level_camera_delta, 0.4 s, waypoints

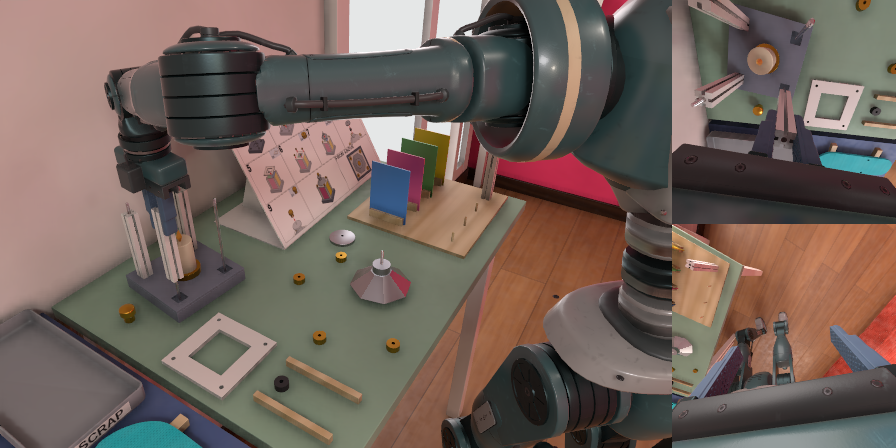R 580 231 910, 0 100 0, 99 0 15, 110. L -267 442 666, -1 100 0, 78 0 -63, 20. Base. Camera 614, 0 55 83, 100 0 0

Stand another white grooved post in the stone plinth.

R500500500 L500512499500500500490 B500500500
